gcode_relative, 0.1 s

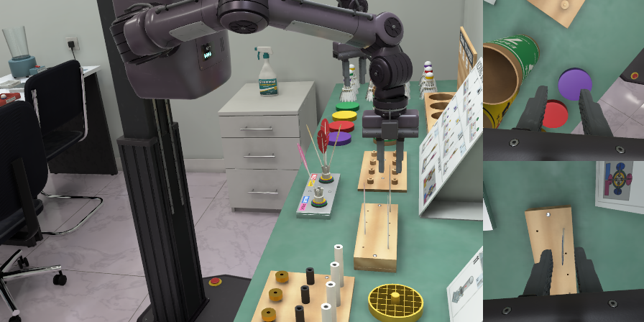R 599 -136 141, 0 -2 -100, 99 14 0, 24. L 425 308 206, 0 0 -100, -81 -59 0, 36. Camera 771 -1191 618, -41 83 -38, 91 40 -11

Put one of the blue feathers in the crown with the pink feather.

T1 G91 G1 X0.0 Y0.6 Z-9.4
